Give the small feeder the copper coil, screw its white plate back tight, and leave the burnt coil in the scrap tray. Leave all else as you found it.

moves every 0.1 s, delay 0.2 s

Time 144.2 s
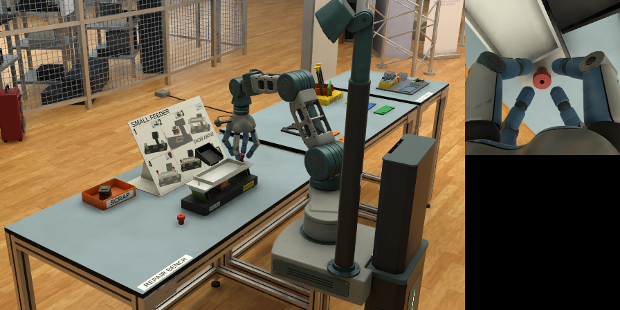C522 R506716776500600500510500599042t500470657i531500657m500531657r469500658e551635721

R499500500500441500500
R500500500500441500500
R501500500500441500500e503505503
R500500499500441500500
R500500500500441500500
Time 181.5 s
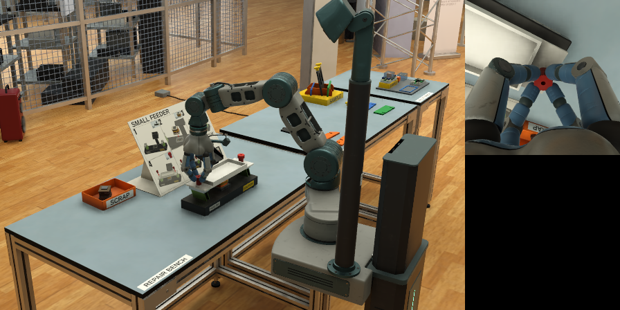C522 R470717724500600500408500461018t500483656i519500656m500520657r482500656e536632701

R499500499500560500500i449501449r551501450
R499500499500561500500i448501449r551501450
R499500499500561500500i448501448r551501450
R499500499499560500500i448501448r551501450e499501501
R499500500499560500500i448501448r551501450
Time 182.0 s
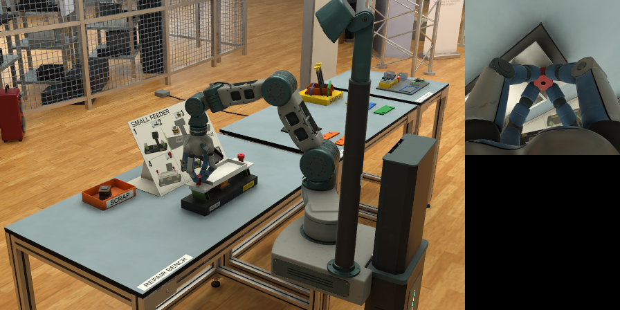C522 R470717724500600501424499565018t500483656i519500656m500520657r482500656e535630701

R499500500500560500500i449501449r551501450
R499500500500560500500i448501448r551501450
R500500500500559500500i448501448r551501450
R500500500500559500500i448501448r551501450
R500500500500560500500i448501448r551501450e500500500
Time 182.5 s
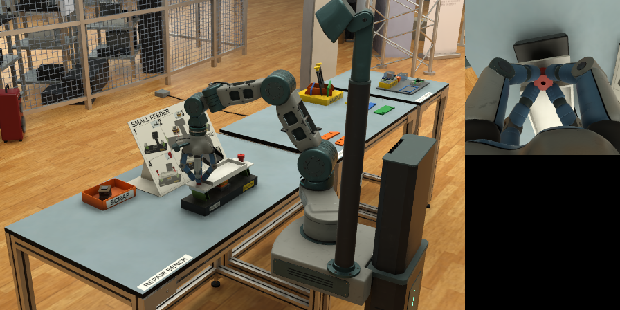C522 R470717724500600500522500598018t500483656i519500656m500520657r482500656e534630700

R500500500500560500500i448501448r551501450
R501500500500560500500i448501448r551501450
R501500500500560500500i448501448r551501450
R501500500500556501500i448501448r551501450
R501500500500535500500i448501448r551501450
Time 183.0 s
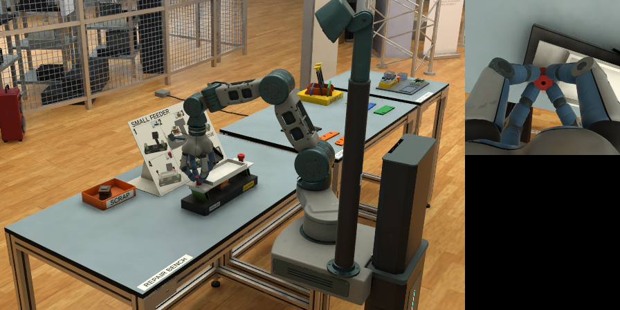C522 R469717724500600500597499525018t500483656i519500656m500520657r482500656e533629700

R501500499500513500500i448501448r551501450
Ri448501449m501447445r551501451
Ri448501448m501447445r551501450
Ri448501449m501447445r551501451
Rt500520489i468501479m501467478r531501480
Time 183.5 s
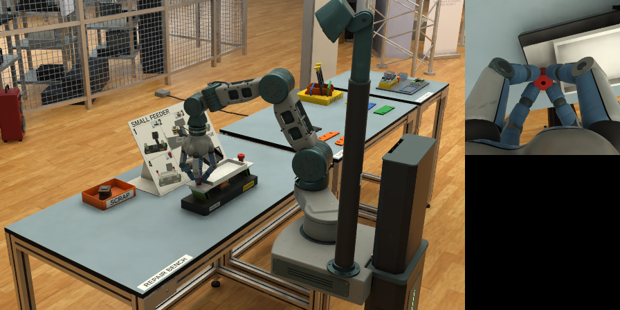C522 R469717724500600500600500493018t500482656i519500656m500520657r482500656e533628700

R501499500500498500500t500499500i499500500m500500499r499500500
R501498500500495500500t500498500i502500500m500502500r498500500
R501497500500492500500t500496500i504500500m500504500r496500500
R501498500500479500500t500491500i509500500m500509500r491500500
R501499500500460500500t500489500i510500500m500510500r490500500e502504503
R500500500500446500500t500492500i506500500m500506500r493500500
R500500500500441500500t500497500
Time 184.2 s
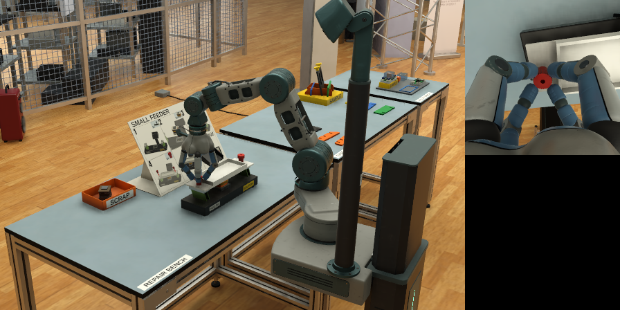C522 R470716724500600500599500517033t500475657i526500657m500527657r475500657e534629700

R499500500500440500500
R500500500500441500500
R501500500500441500500
R500500500500441500500
R499500500500440500500e501505502
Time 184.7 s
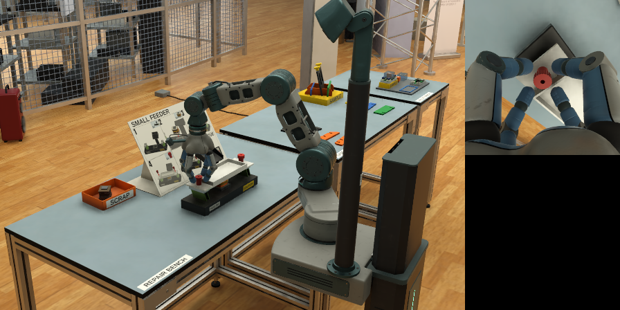C522 R470716724500600500533500595043t500469657i530500657m500531657r470500657e535629700

R500500500500440499500
R501499500500441500500
R500499500500441500500
R500500500500441500500
R500500500500441500500
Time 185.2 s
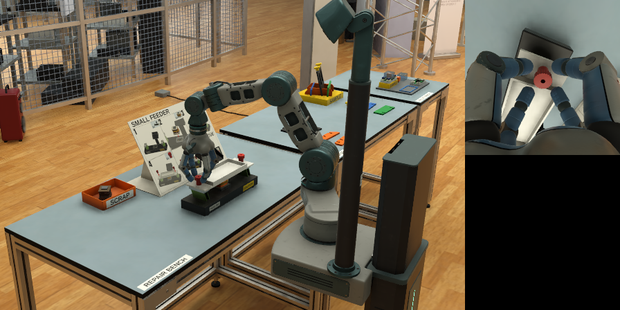C522 R469716724499600500431500572043t500469657i530500657m500531657r470500657e535631701

R500500500500441500500
R500500500500441500500
R500500500501440500500e501505501
R500500500501440500500
R500500500500441500500
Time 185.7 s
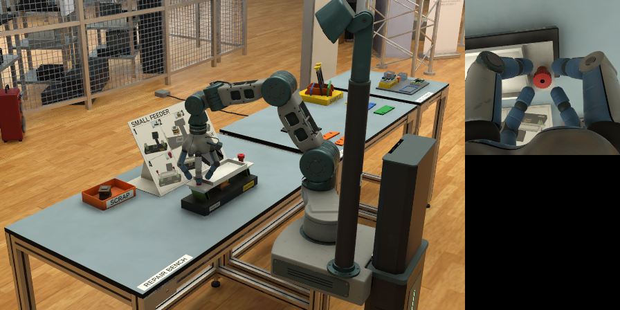C522 R470716724500600499404499473043t500469657i530500657m500531657r470500657e536632701

R499500500500441500500
R500500500500441500500
R501500499500441500500
R500500500500441500500
R499500500501441500500
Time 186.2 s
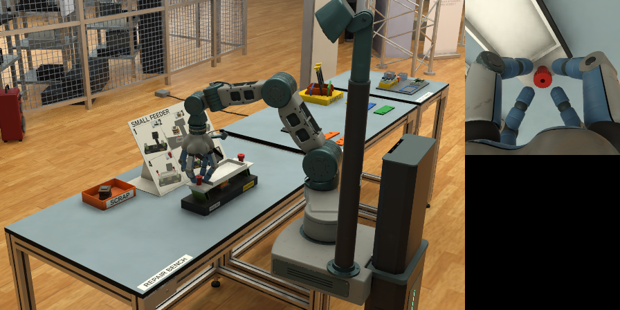C522 R470716724500600499480499402043t500469657i530500657m500531657r470500657e536632702

R500500500501441500500e502504499
R501500500500440500500
R501500500500453500500
R499500500500477500500
hold
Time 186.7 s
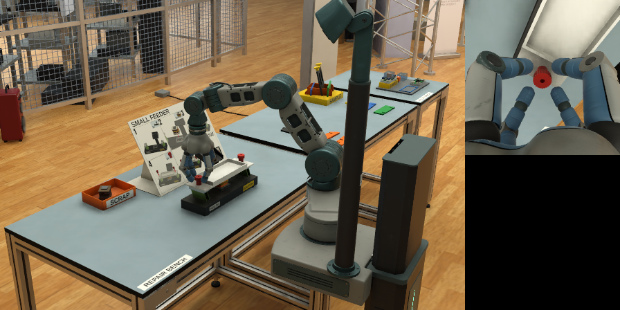C522 R470716724501600500576499435043t500469657i530500657m500531657r470500657e536633702

hold
hold
Rt500511500i489500500m500489500r511500500
R500501500500501501500
R500501500500504501500t500511500i489500500m500489500r511500500
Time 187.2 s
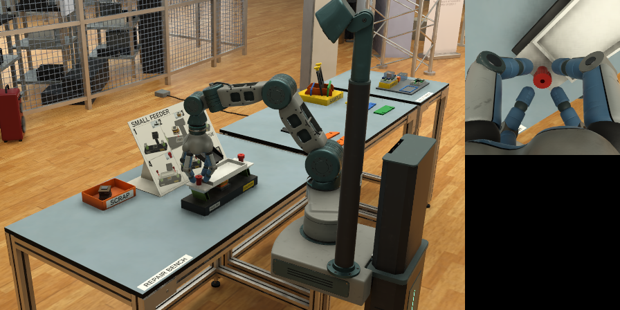C522 R470716724501600500583499444039t500471657i529500657m500529657r471500657e536633702

R500501500500509500500t500504499i493500498m500494498r506500498
R500501500500528500500t500517490i474500484m500475485r525500485
R500501500500548500500t500530479i456500464m500457465r543500465
R500500500500558500500t500537471i449500449m500449451r551500450
R500499500500560500500r550500451
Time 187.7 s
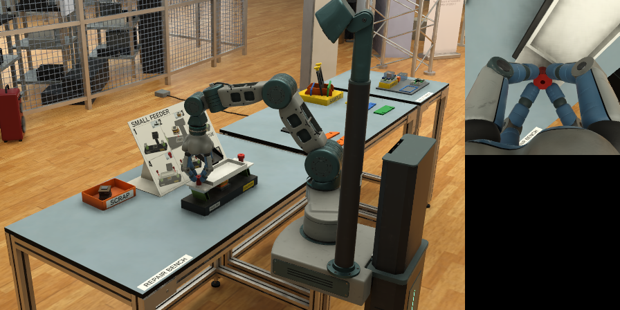C522 R469717724500600500555500416019t500481656i519500656m500520656r481500656e536633702

R500499499500560500500e500501500
R500499499500560500500t500535473
R500499499500560500500
R500499499500560500500
R500498500500560500500
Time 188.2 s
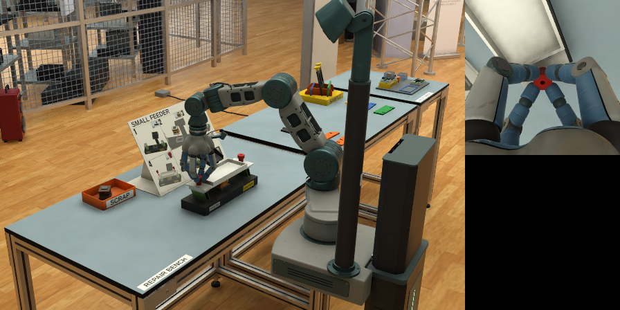C522 R470717724500600500451500413018t500482655i519500656m500519656r481500656e536632702

R500498500500560500500
R500499500500560500500
R500498500500559500500e501500500
R500498500500559500500
R500498500500560500500
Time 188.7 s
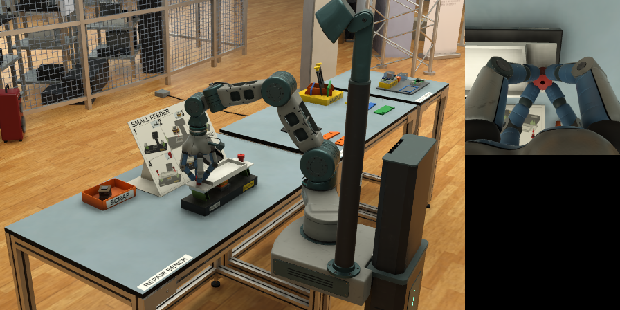C522 R470717724500600500400500504018t500482655i519500656m500519656r481500656e535631701

R499498500500560500500
R500498500500560500500
R500498500500560501500
R500498500500560501500e501501501
R500498500500560500500
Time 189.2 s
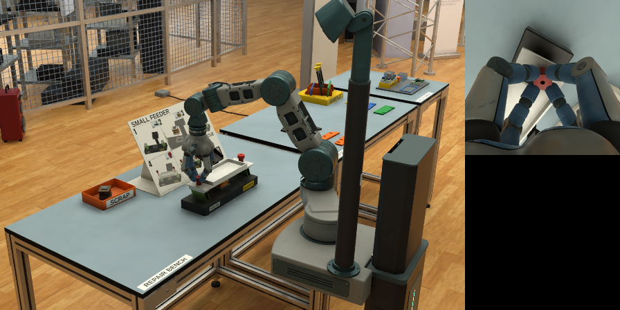C522 R470717724500600500458500591018t500482655i519500656m500519656r481500656e535630701

R500498500500560500500
R500498500500560500500
R500498500500560501500
R500498500500560501500
R500498500500560500500
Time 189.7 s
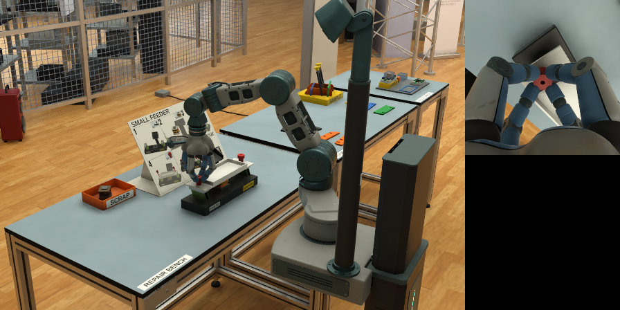C522 R469717724500600500561500579018t500482655i519500656m500519656r481500656e534629700

R500498500500560500500e500500500
R500498500500556500500
R501498500500535500500
R500498500500513500500
hold
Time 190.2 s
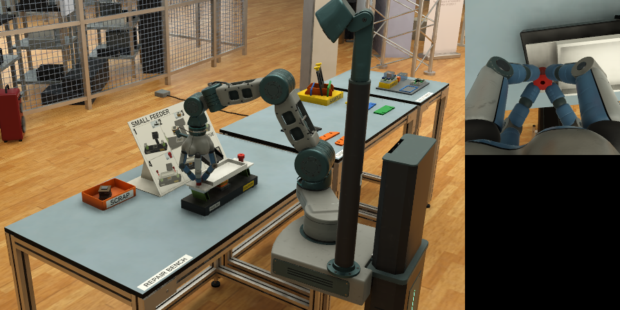C522 R469717724501600500600499495018t500482655i519500656m500519656r481500656e534629700

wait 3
R501497500
R501496500
hold
hold
R501496500500499500500t500519489i469500480m500470480r530500480
R500496500500498500500t500499500i501500500m500499500r501500500
R500495500500494500500t500498500i502500500m500502500r498500500
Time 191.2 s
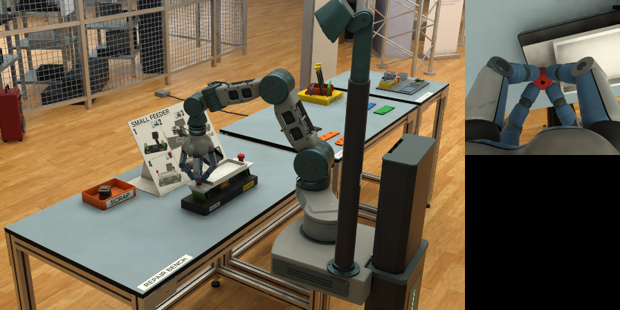C522 R469717724501600500600499494019t500482655i519500656m500519656r481500656e534629700

R500496500500487501500t500496500i504500500m500504500r496500500
R500497500500470501500t500493500i508500499m500507499r492500499
R501500499500452500500t500491501i509500500m500509500r491500500
R501501499500443500500i507500501m500506501r493500501
R500501500500441500500
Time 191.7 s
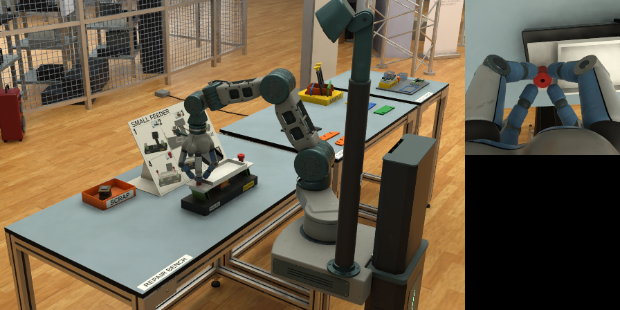C522 R469715724500600500596500526031t500475656i525500656m500525656r475500656e534629700

R500500500500440500500t500499501m500501501
R500500500500440500500e502504502
R500500500500440500500
R501500500500441500500
R500500500500441500500
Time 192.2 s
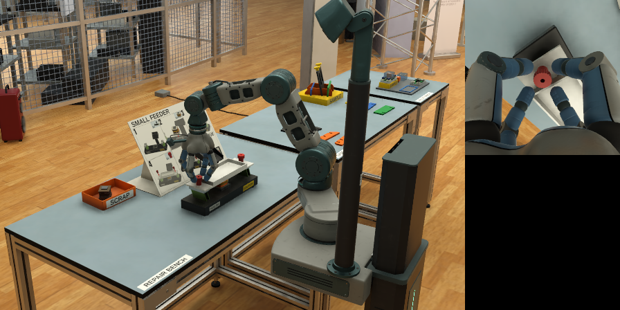C522 R469716724500600500522500598042t500470657i530500657m500530658r470500657e535630701

R500500500500441500500
R500500500500441500500
R500500500501440500500
R500500499501440500500e501505501
R500500500500441500500
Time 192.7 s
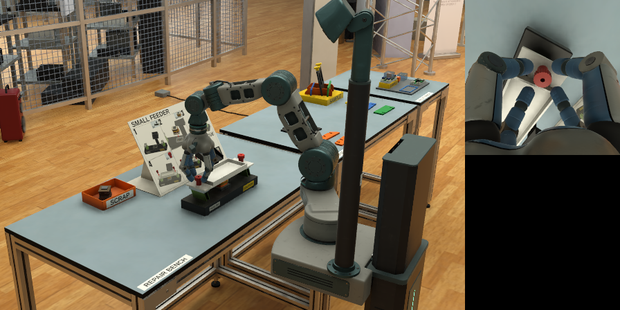C522 R470716724500600500424500565042t500470658i530500657m500530658r470500657e535630701

R501500500500441500500
R500500500500441500500
R499500500500441500500
R500500500500441500500
R500500500501441500500
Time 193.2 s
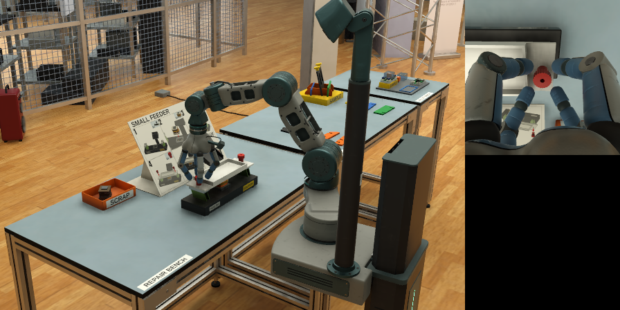C522 R470716724499600500407499462042t500470658i530500657m500530658r470500657e536632702

R500499500501441500500
R500499500500440500500e501504501
R500500500500440500500
R501500500500441500500
R500500499500441500500
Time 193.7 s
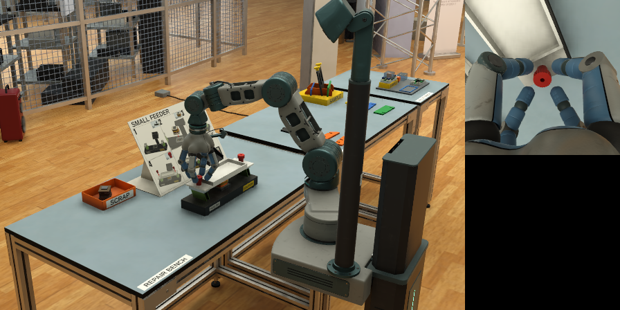C522 R470715724500600499491499400042t500470658i530500657m500530658r470500657e536633702

R499500500500441500500
R500500500500445500500
R500500500500465500500
R500500500500486501500
R500500500
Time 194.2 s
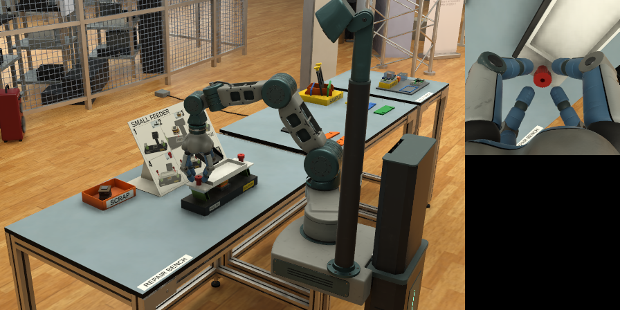C522 R470716724501600499580499440042t500470658i530500657m500530658r470500657e535633702

hold
hold
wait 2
R500501500
R500502500
hold
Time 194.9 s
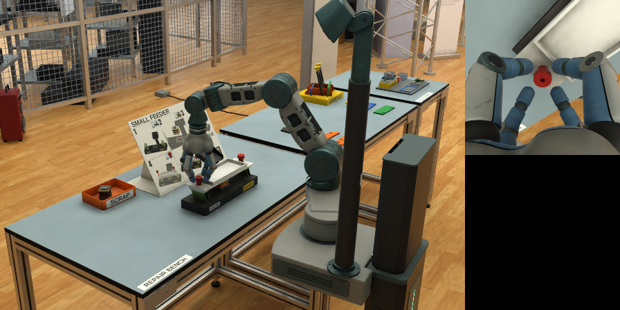C522 R470716724500600499583500445042t500470658i530500657m500530658r470500657e536633702

hold
hold
R500500500501501500500t500512500i488500500m500488500r512500500
R500500500501502500500
R500500500500504500500t500511500i488500500m500488500r512500500
R500501500500509500500t500510495i485500493m500484493r515500493
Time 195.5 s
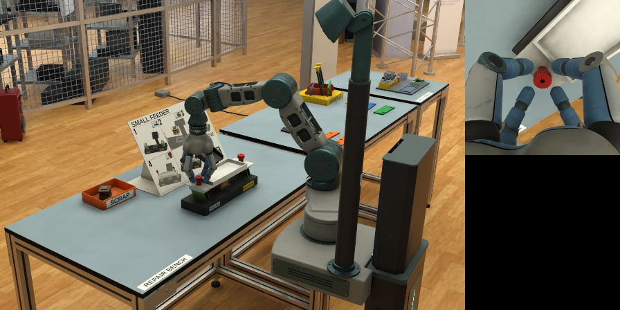C522 R470716724500600500583500444031t500476658i526500658m500526658r474500658e536633702

R500501500500528499500t500524484i465500475m500465475r534500476e500503500
R500501500500548499500t500534474i453500457m500452457r546500458
R500500500500557500500t500529480i458500466m500458466r541500467
R500499500500559501500t500535473i451500453m500451452r548500454
R500499500500560500500t500536472i450500451m500450450r549500452
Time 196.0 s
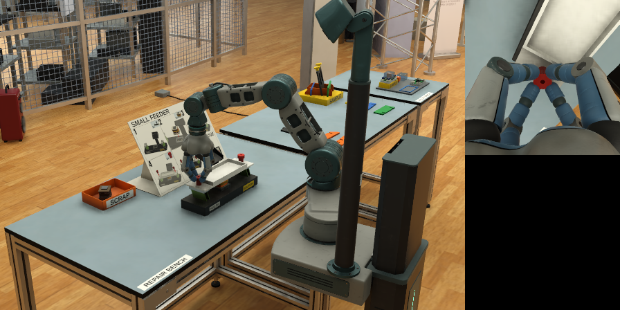C522 R469717724501600500546500411019t500481656i519500657m500519657r481500656e535633702

R500499500500560500500i450500450m500450449r549500451
R500499500500560500500e501500500
R500499500500560500500
R500499500500560500500
R500499500500560500500
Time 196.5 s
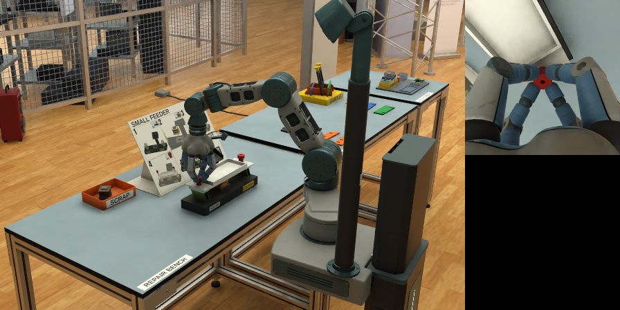C522 R469717724500600500442500419018t500481656i519500657m500519657r482500656e535632702

R500499500500560500500
R500499500500560500500e500500500
R500499500500560500500
R500499500500560500500
R500499500500560500500
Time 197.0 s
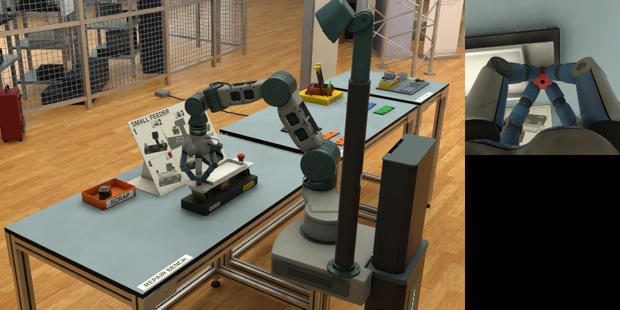C522 R470717724499600500401499515018t500481656i519500657m500519657r482500656e536631701

R500499500500560500500
R500499500500560500500
R500499500500560500500e500501500
R500498500500560500500
R500498500499559500500
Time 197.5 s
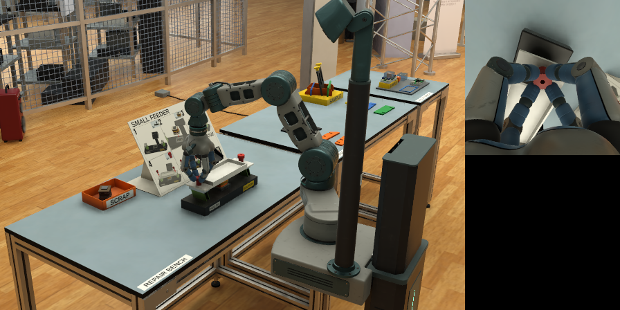C522 R470717724500600501468499595018t500481656i519500656m500519657r482500656e535630701

R500499500499559500500
R500498500500560500500
R500498500500560500500
R500498500500560500500e501500500
R500498500500560500500
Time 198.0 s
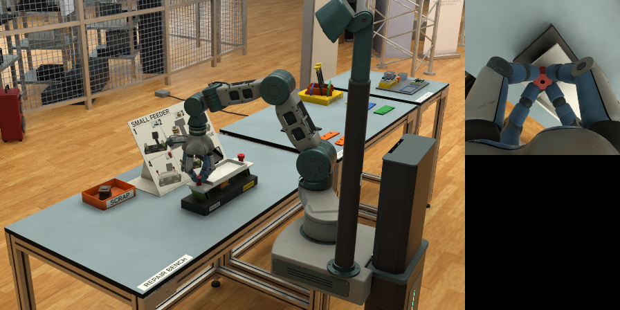C522 R470717724501600500569500572018t500481656i519500656m500519657r481500656e534629700

R500498500500556500500
R500498500500536500500
hold
hold
Rt500532477i453499457m500453456r546499458
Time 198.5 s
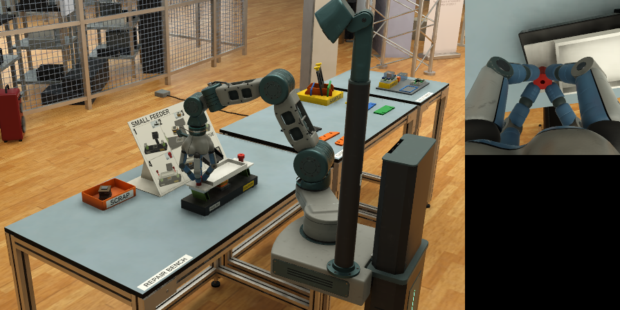C522 R469717724501600500600499494018t500481656i519500656m500519657r482500656e534629700

Rt500527483i458499466m500458465r541499467
Rt500525484i460499469m500460468r538499470
Rt500526484i460499469r539499470
R500497500
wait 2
R500496500t500514493i478499487m500477487r522499487
R500496500501498500500t500499500i501500500m500499500r501500500
R500496500501494500500t500498500i502500500m500502500r498500500
R500497500500487501500t500496500i504500500m500504500r496500500
R500498500499469500500t500492500i508500500m500509499r492500499
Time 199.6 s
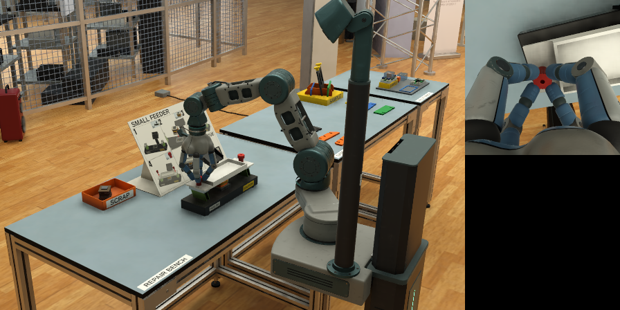C522 R469716724501600500600499496022t500479657i521500657m500521658r480500657e534629700

R501500500500451500500t500491501i509500500m500510499r490500500
R500501500500443500500t500494501i506500500m500507500r493500500
R501500500500441500500i503500500m500503500
R501500500500441500500e502503502
R500500500500441500500
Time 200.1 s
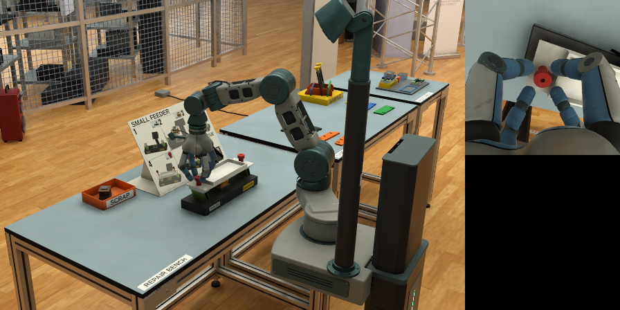C522 R469716724500600500576500564042t500470657i530500657m500531657r470500657e534629700

R500500500500441500500
R500500500500440500500
R500500500500440500500
R501500500500441500500e501504502
R500500500500441500500
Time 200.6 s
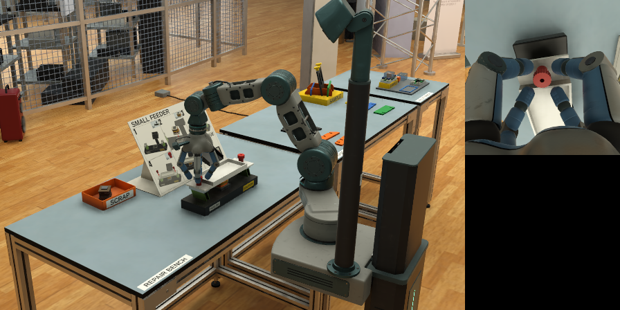C522 R469716724500600500478500598042t500470657i530500657m500531657r469500657e535630701

R500500500500441500500
R500500500500441500500
R500500500501440500500
R500500499501440500500
R500500499500441500500e499504502
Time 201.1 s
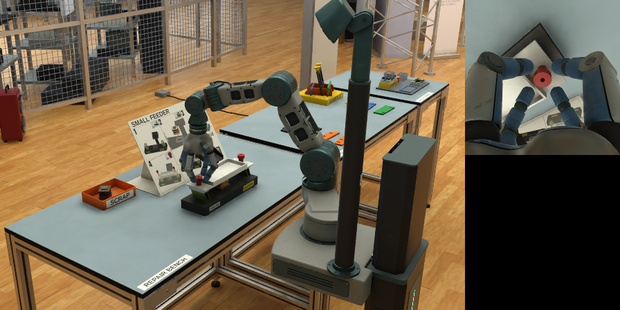C522 R470716724499600500403500526042t500470657i530500657m500531657r469500657e536631701

R500500500500441499500
R500500501500441500500
R499500500500441500500
R500500500500441500500
R501500500500441500500
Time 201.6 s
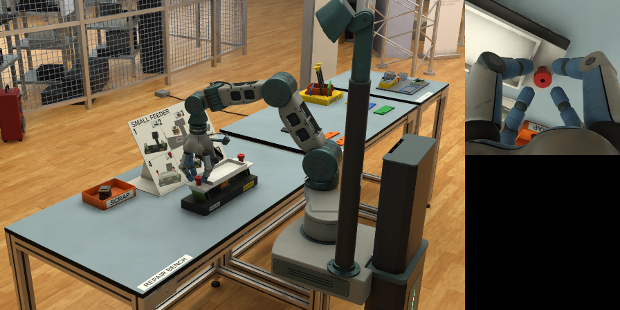C522 R469716724500600499432499427042t500470657i530500657m500531657r469500657e535632702

R500500500501441500500e502504499
R500499500501440500500
R500499500500440500500
R500500500500441500500
R500501500500445500500
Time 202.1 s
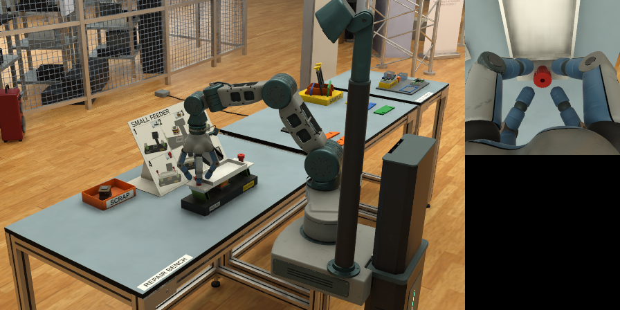C522 R470716724500600500534500406042t500470657i530500657m500531657r469500657e536633702

R500500500500465500500
R500500500500487500500
hold
hold
hold
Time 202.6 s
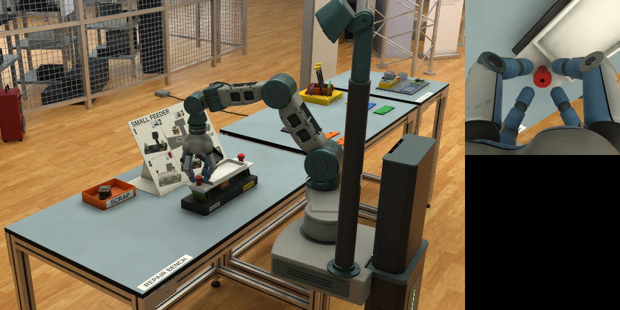C522 R470716724501600500583499445042t500470657i530500657m500531657r469500657e536633702

hold
hold
R500501500
hold
R500501500
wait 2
Rt500506500i495500500m500495500r504500500
R500501500500501500500t500512500i489500500m500489500r511500500
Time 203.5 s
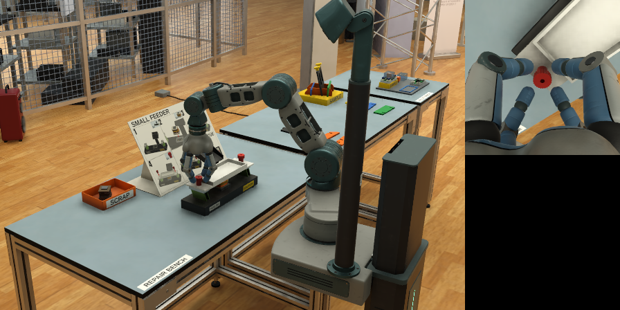C522 R470716724501600500583500444042t500470657i530500657m500531657r469500657e535633702

R500501500500504500500t500512500i489500500m500489500
R500501500500509500500t500505500i490500500m500490500r511500500
R500500500500528500500t500499499i495500500m500496500r504500500
R500500500500548500500t500509495i489500494m500489494r510500495e500502501
R500501500500558500500t500525486i467500478m500468479r532500479
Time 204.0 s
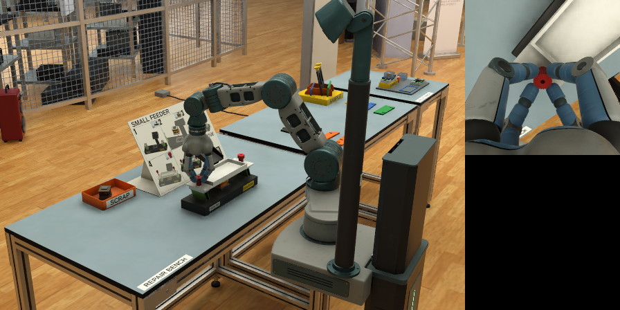C522 R470716724500600500571500429024t500479658i521500658m500521658r479500658e535633702

R500501500500560500500t500536475i452500458m500453459r547500459
R500500499500560500500t500539470i449500449m500448450r551500450
R500499499500560500500i449500449m500449449
R500499499500560500500m500449449r550500450
R500499499500559500500i449500449e501501500
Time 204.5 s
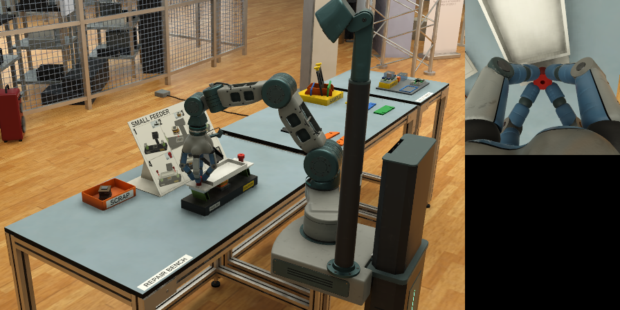C522 R470717724500600500471500404018t500482656i518500657m500519657r481500656e535632702

R499499500500559500500
R499499500500560500500
R499499500500560500500
R499499500500560500500
R499499500500560500500
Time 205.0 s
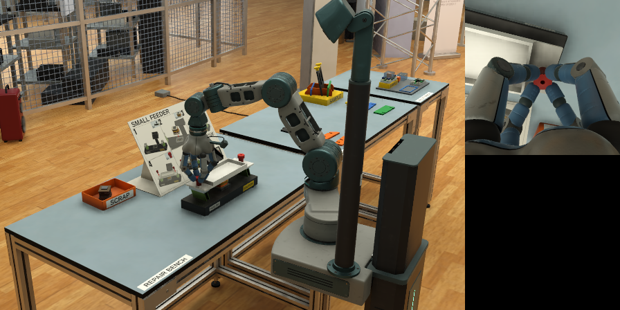C522 R470717724500600500402500482018t500482656i519500657m500519656r481500656e535632701

R499499500500560500500
R500499500500560500500e501500500
R500499500500560500500
R500499500500560500500
R500499500500560500500
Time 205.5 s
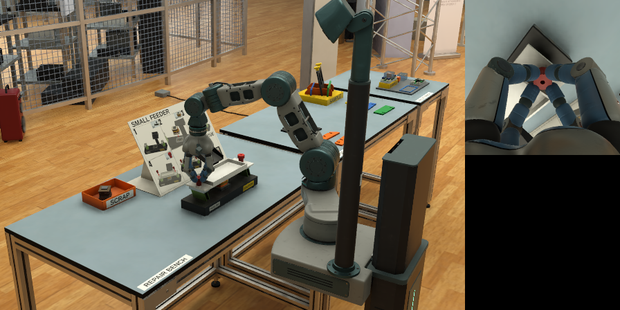C522 R470717724500600500439500579018t500482656i519500657m500519657r481500656e535631701

R500499501500560500500
R500499500500560500500e500500500
R500499500500560500500
R500499500500560500500
R500499500500560500500
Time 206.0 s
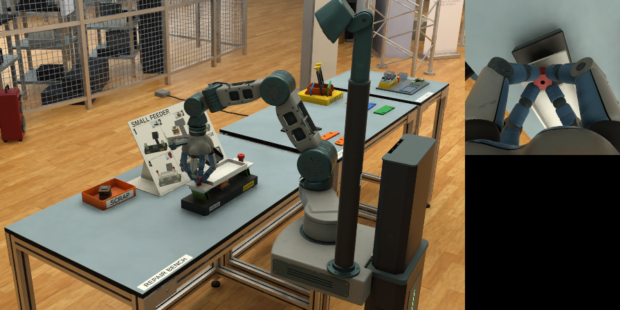C522 R469717724500600500542500591018t500482656i519500657m500519657r481500656e534630701

R500498500500560500500t500537472
R501498500500560500500e500499500
R501499500500556500500
R501498500500535500500
R500498500500513500500
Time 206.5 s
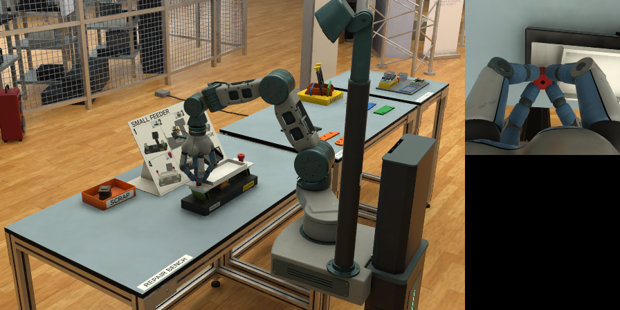C522 R469717724500600500600500505018t500482656i518500657m500519656r481500656e534629700

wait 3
R501498500500500500500
Rt500521488i468500479m500468479r531500479
R501498500500498500500t500501500i501500500m500501500r501500500
R501498500500495500500t500498500i502500500m500502500r498500500
R500498500500492500500t500496500i504500500m500504500r496500500
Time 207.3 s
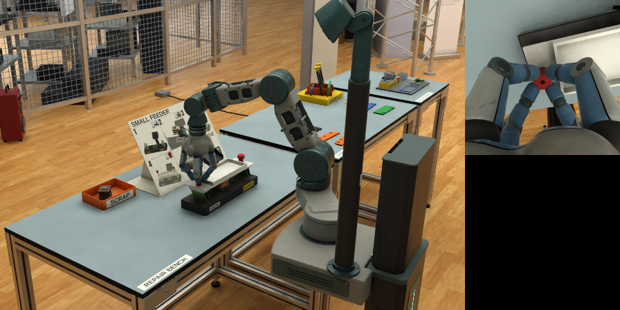C522 R469717724500600500600500494019t500481656i519500657m500520657r481500656e534629700

R500499500500480500500t500491500i509500500m500508500r492500500
R500499499500461500500t500490500i510500500m500509500r490500500
R500500499500447500500t500493500i507500500m500506500r493500500
R500500500500443500500t500497500r497500500
R500500501500442500500e502504502
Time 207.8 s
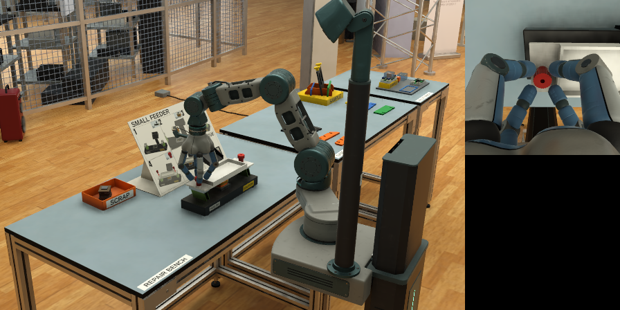C522 R469716724500600500593500536039t500471657i529500657m500529657r471500657e534629700

R500500500500442500500
R501500500500442500500
R500500500500442500500
R500500500500442500500
R500500500500442500500
